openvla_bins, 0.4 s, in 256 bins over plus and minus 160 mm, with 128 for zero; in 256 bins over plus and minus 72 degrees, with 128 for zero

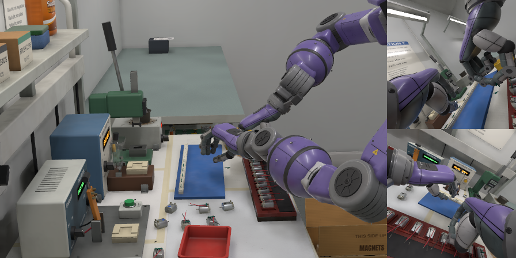R 155 70 1538, -2 99 16, -99 -4 11, 0, tips 18 40 107, 19 52 108, 7 44 67, -10 41 60. L 54 64 1499, -44 57 70, 45 81 -38, 10, tips 15 -34 124, 21 -59 126, 4 -59 125, -12 -60 122. Base. Camera 570, -3 -96 -28

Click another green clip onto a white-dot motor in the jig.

151 145 115 128 127 128 0 128 128 128 128 128 128 128 128 128 128 128 128 128 128 128 128 128 128 27 128 128 128 128 128 128 128 128 128 128 128 128 128 128 128
